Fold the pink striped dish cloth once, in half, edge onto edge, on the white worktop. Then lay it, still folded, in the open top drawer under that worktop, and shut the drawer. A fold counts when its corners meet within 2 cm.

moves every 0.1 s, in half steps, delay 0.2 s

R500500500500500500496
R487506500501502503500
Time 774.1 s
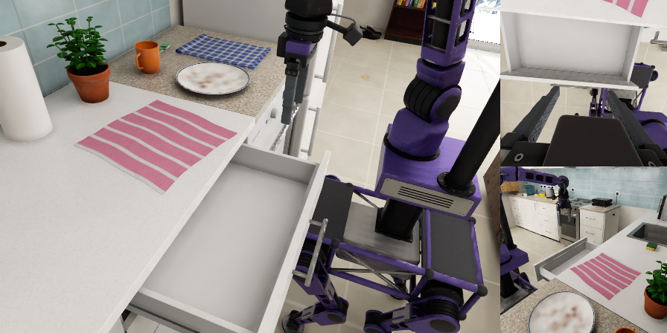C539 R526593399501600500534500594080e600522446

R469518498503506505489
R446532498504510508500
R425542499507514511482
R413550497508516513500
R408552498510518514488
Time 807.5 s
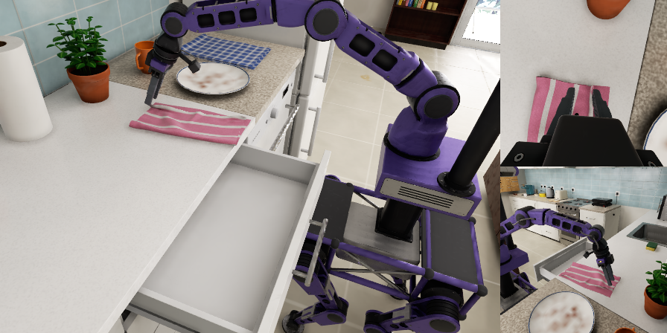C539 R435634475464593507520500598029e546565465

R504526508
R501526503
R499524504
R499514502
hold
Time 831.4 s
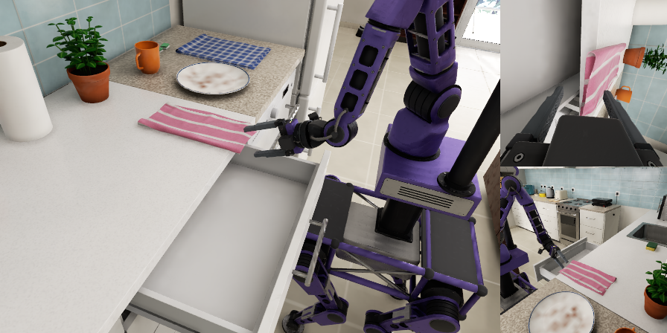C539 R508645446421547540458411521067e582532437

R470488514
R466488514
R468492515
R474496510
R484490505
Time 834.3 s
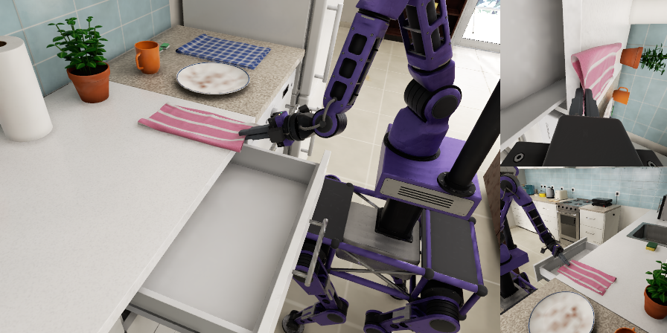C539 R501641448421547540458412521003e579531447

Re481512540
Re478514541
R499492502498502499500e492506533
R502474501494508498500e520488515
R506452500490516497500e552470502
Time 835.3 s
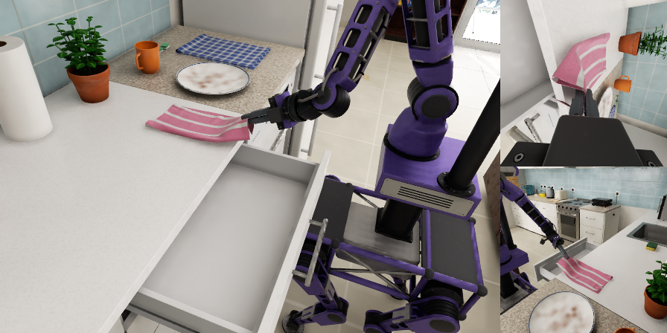C539 R503627448430555546459417537003e589526459

R509438497479528493500
R511440497479528493500
R511440497480530491500
R512440495480530491500e508498509
R512442495480528491500e503498511
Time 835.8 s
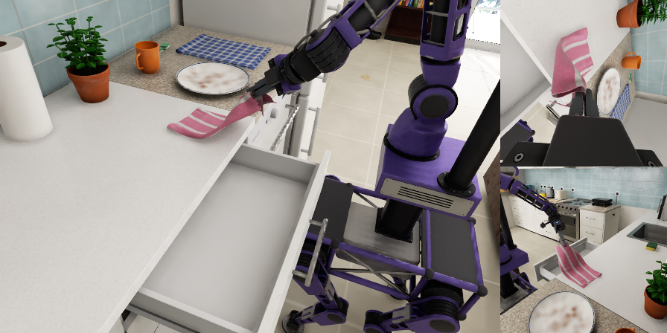C539 R506608447447569550467429562003e603521457

R514444496480528491500
R514448494480528491500
R514454494479528493500
R514458494479530493500
R516458495480530491500
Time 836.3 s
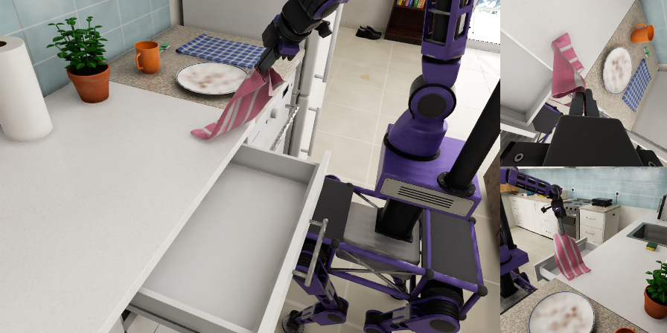C539 R510592445467582547481446582003e605520459

R516458495480528491500
R517458493482528492500
R514464494483526493500
R512472495485520493500
R508480496490512497500
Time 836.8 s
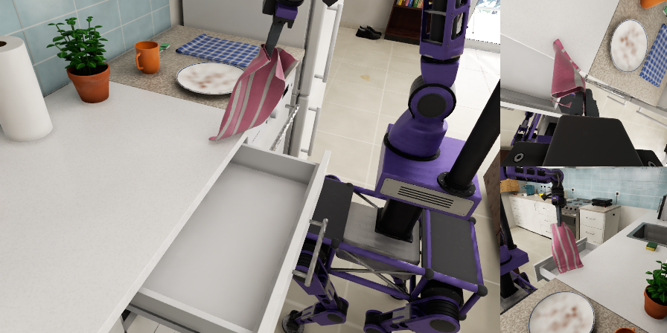C539 R514580443485592537502463593003e602521460

hold
hold
hold
hold
hold
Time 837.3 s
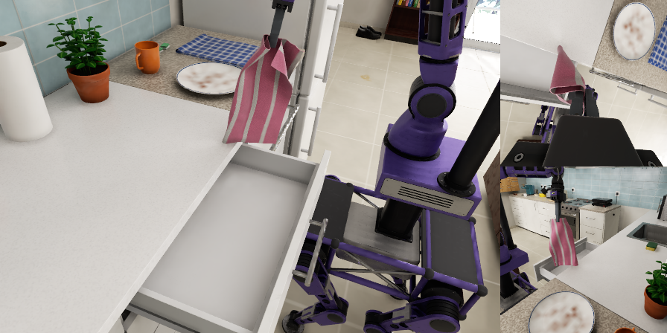C539 R516576442491595531511470595003e601522461

hold
hold
hold
hold
hold
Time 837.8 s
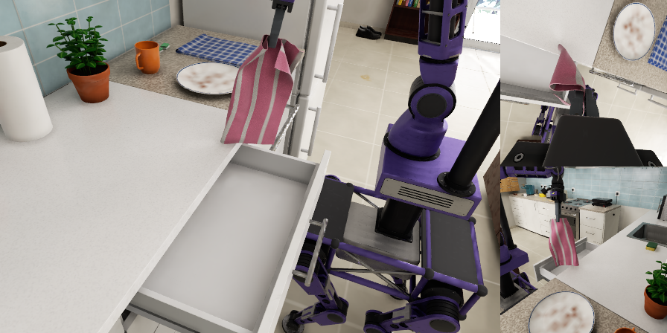C539 R515576442491595531511470595003e601522461

hold
hold
hold
hold
hold
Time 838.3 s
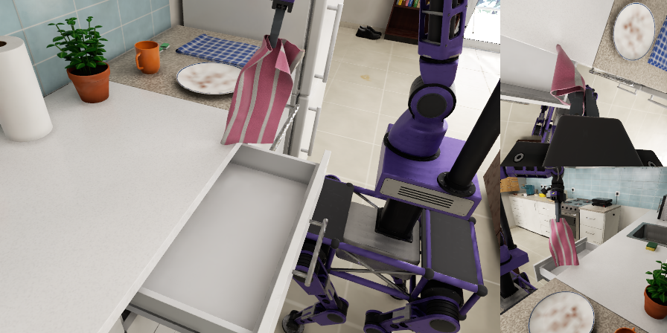C539 R515576442491595531511470595003e601522461

hold
hold
hold
hold
hold
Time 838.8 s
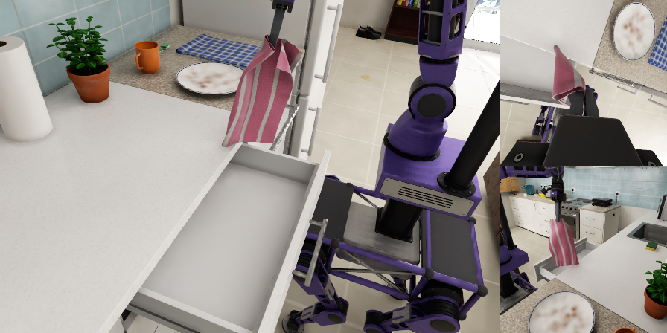C539 R515576442491595531511470595003e601522461

hold
hold
hold
hold
hold
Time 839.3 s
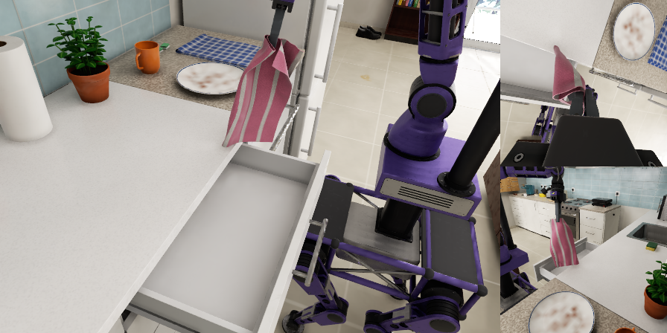C539 R515576442491595531511470595003e601522461

hold
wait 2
R512500495496506499500
R522500490492512498500
R529498488489514496500
R531502487487516494500
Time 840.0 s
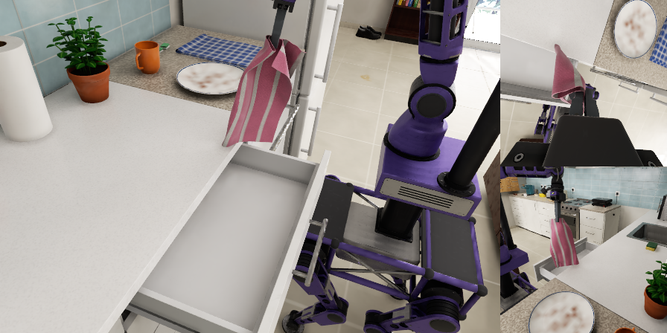C539 R517576442493595530513471595003e601521461

R531508489487518494500
R525520489489516494500
R517548493489516496500e506500508
R508574494489514496500e499502508
R501584492491512495500e487502506
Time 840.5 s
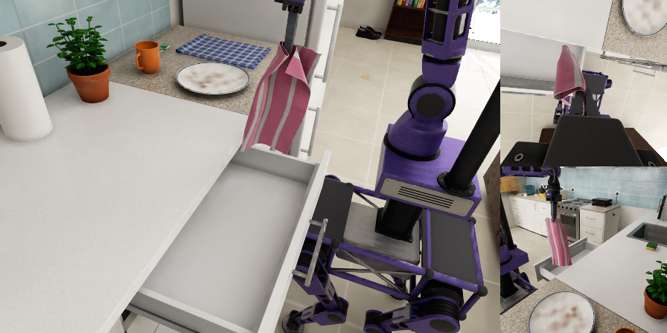C539 R525579438501598520526480594003e605520460

R495584482492510498500e476504509
R491582476496508499500e465510512
R487578469
R484576459503500499500
R482572457
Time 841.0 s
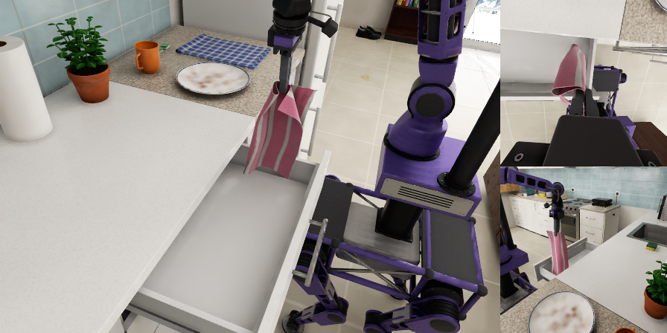C539 R524602434505599514535485592003e600522462

R480572450504498499500
R478570445507500498500
R475568440507500498500
R476566438506500500500
R476564436506500500500
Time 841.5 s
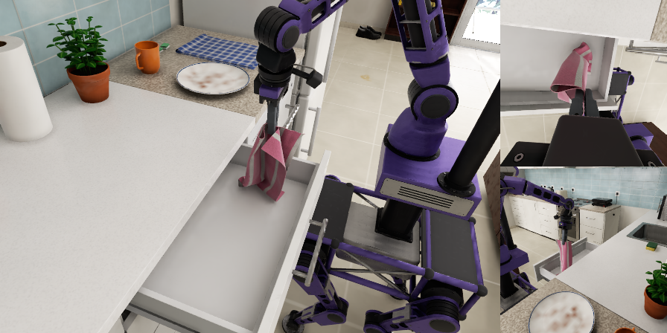C539 R519622421508598519534480592003e581529461

R475562433507500498500
R476558429507500498500
R477556428507500498500
R479554428507500498500
R479552428507500498500
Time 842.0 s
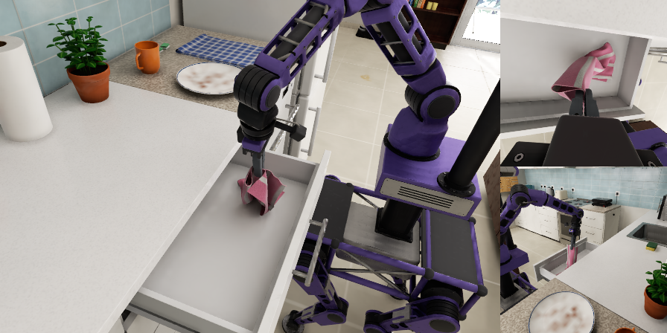C539 R513639402510596526534472590003e563544449

R481548429507500498500e462574433
R482544431509500499500
R485536443507500498500
R491526455505500497500
R495514477
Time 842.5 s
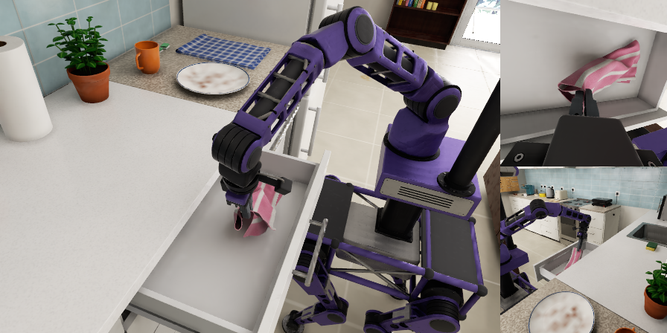C539 R508652383513593533533464587003e552563430

R498504493502498501500
hold
hold
R500500500
hold
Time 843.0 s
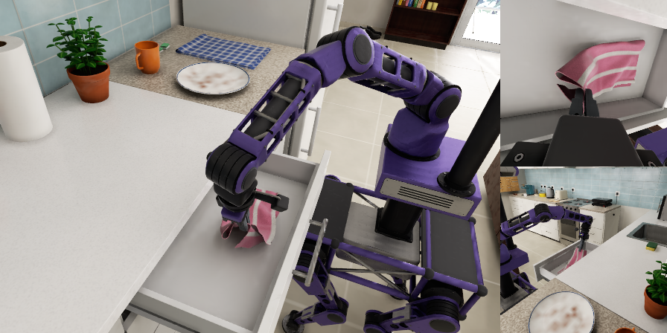C539 R506655379513593535532462587003e551571423

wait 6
R498506487
R496514473
R497520463
R495520463
R489524469499500502500
R483526482
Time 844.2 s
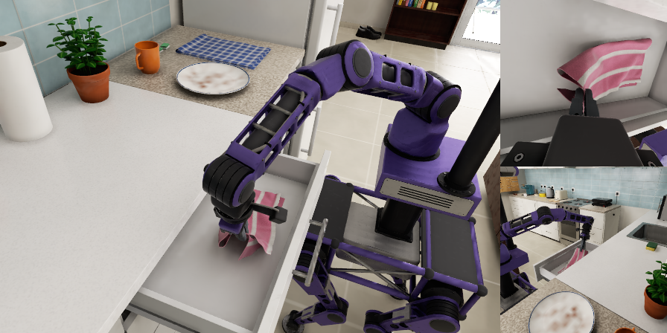C539 R506658373513593535532462587003e551576418

R478526497
R475526505
R474524509
R475524507
R475524507
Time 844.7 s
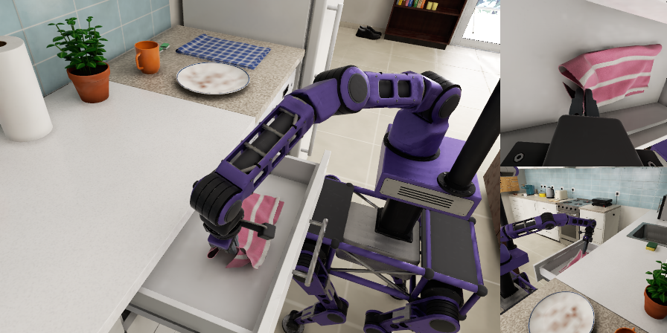C539 R500665370513593535533463587003e550586412

R477522507
R477520505
R480518504
R489512503
hold
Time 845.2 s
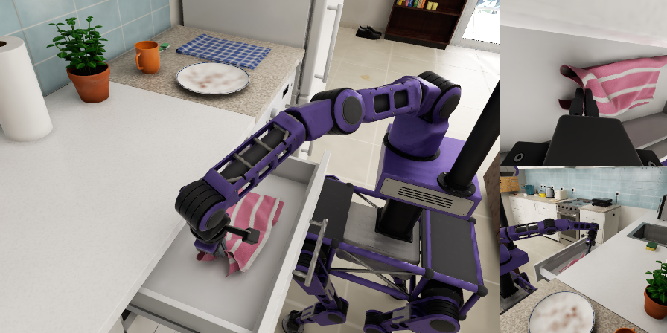C539 R494671372513593535533463587003e549597409

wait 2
R500500500
R501496498
R505484497497500501500
R510472495495500503500
R513462494493500502500
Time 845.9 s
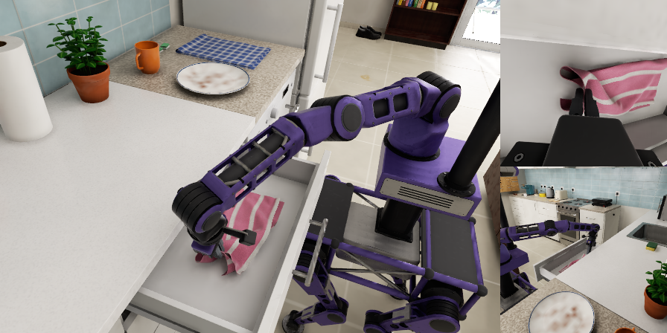C539 R493671372512593535533463587003e550600408

R518464491491500501500
R530472493489500503500e495430542
R541482490489500503500
R549492491489500503500
R549500491489500503500
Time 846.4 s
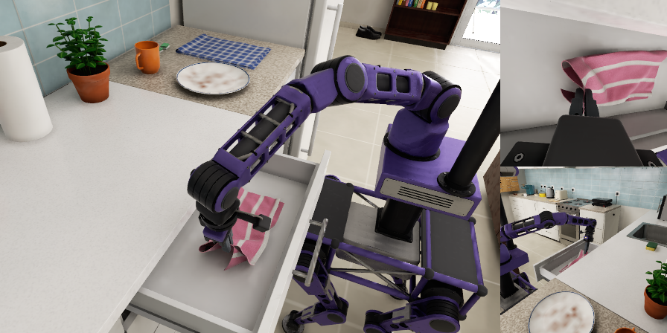C539 R499663370510596527533471590003e549583416

R542502494491502501500
R528500496496502501500
R513500498497500501500
hold
hold
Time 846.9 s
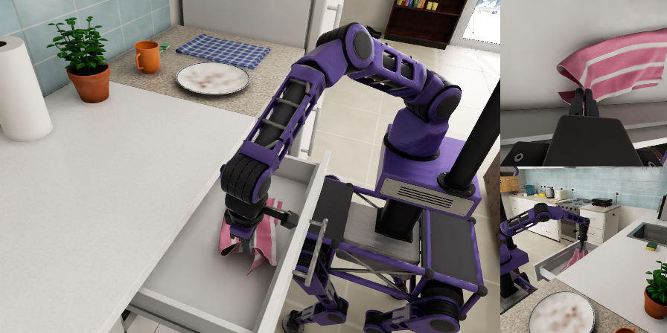C539 R510662368508598520535478591003e551570424

hold
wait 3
R494512492
R488526484
R485532481
R480530483
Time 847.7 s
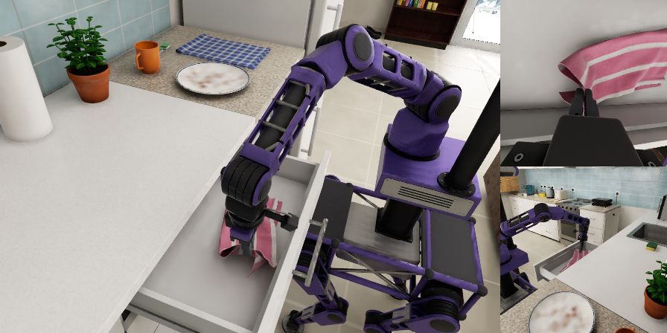C539 R509664367508598520534479591003e551570424

R470524490
R460516500
R459510504
R460512502
R466514502
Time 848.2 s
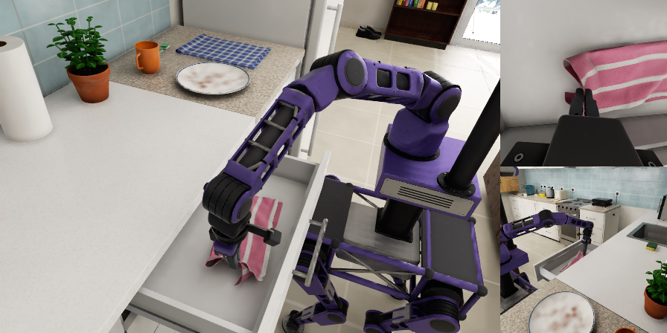C539 R501671365508598520534479591003e549581418

R472514502
R477514501
R482514498
R490510499
hold
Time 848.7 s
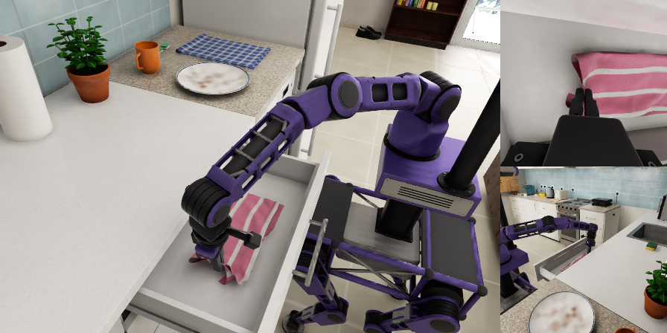C539 R493675365508598520534479591003e548591414

hold
hold
R501486509493500502500
R507472519488498505500
R510458526486500506500e490418572
R516458528484500505500
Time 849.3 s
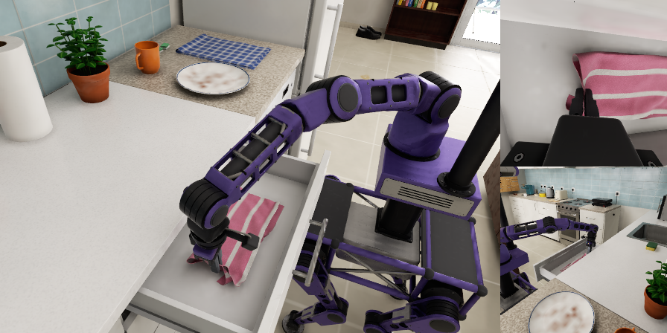C539 R492675365507598518534480592003e547590416

R516454535484500503500
R518452537486500504500
R518452542486500504500
R520450544489500503500
R519452546489500503500
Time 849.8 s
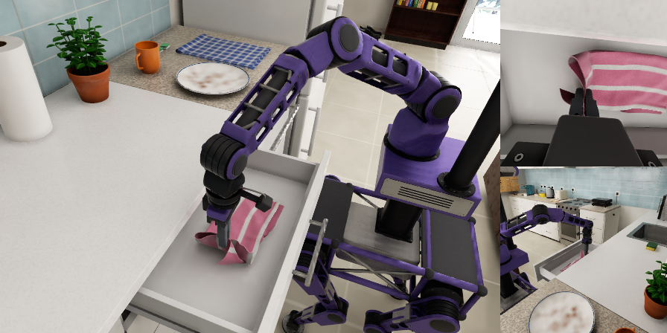C539 R496663374501600504535495594003e547568435

R521452545489500503500
R521450547489500503500
R520452544489500503500
R519452546488500505500e539456561
R520454544490500505500
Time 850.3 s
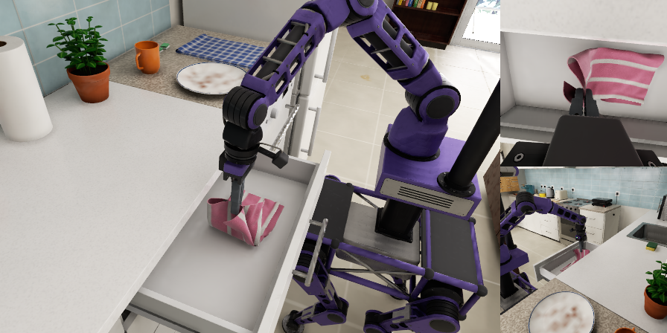C539 R501649386498600493535507594003e556550453

R517460539491500501500
R514468530494500500500
R507484517496500501500
hold
hold
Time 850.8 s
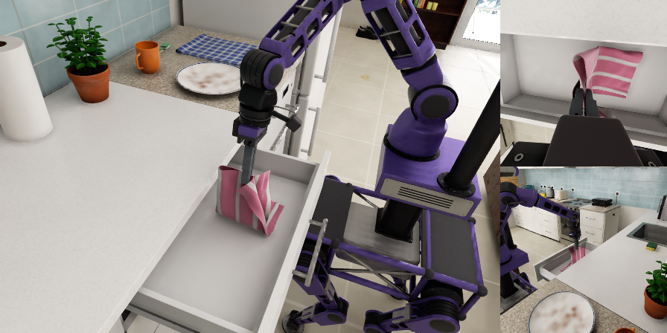C539 R506637397494599484535517592003e567540466

hold
hold
hold
hold
hold
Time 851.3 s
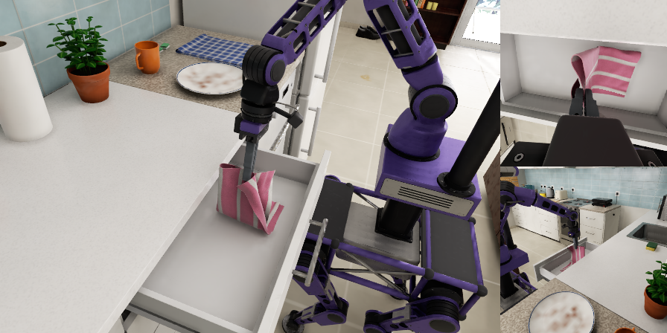C539 R506637398494598483534518592003e567540467

hold
hold
hold
hold
hold
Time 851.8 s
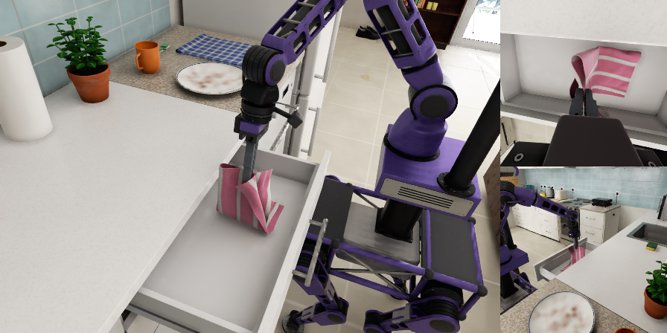C539 R506637398494598483534518592003e567540467

hold
hold
hold
hold
hold
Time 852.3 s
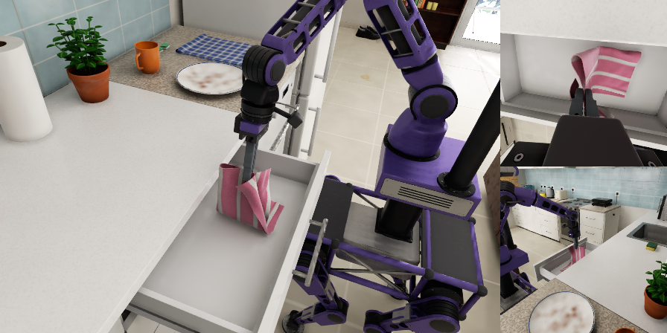C539 R506637398494598483534518592003e567540467

hold
hold
hold
hold
R503498499500492500500
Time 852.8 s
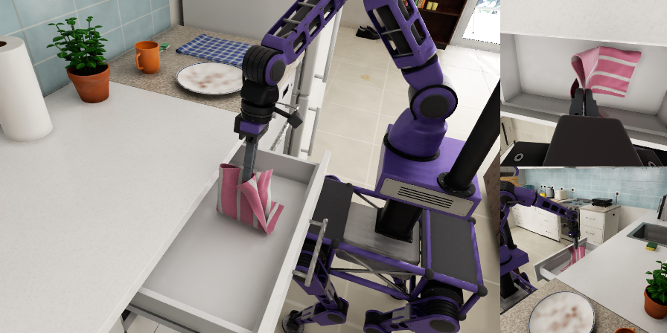C539 R506637398494598483534518592003e567540467

R504498499501486503500
R506498500501482503500
R507498498501480503500
R507500498501478503500
R507500498501478504500
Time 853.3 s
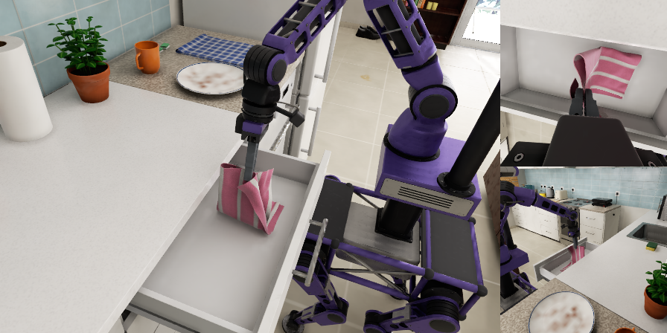C539 R507636398494598483526518595003e567540467

R507500498503478505500
R508500496503478503500
R508500496501480503500
R506498500501480503500e496504511
R509498499501478503500
